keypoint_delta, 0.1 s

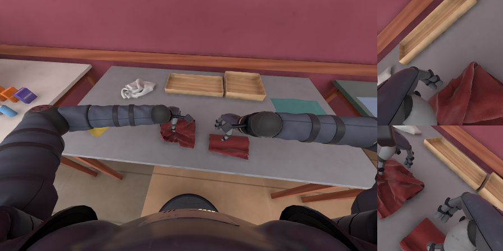R 141 466 294, -17 99 -3, -20 0 98, 41, tips 15 19 125, 24 75 125, 7 75 125, -10 40 66, -21 39 60. L -68 537 404, 1 100 3, -16 4 -99, 78, tips 15 0 124, 24 -94 126, 7 -94 126, -10 -40 66, -21 -39 60. Base. Head 0 54. Camera 584, 0 81 58, 100 0 0

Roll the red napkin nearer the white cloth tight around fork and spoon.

R500500500t500500500i500500500m500500500r500500500l500500500 L496477496499501495502501504t500500500i500500500m500500500r500500499l500500500
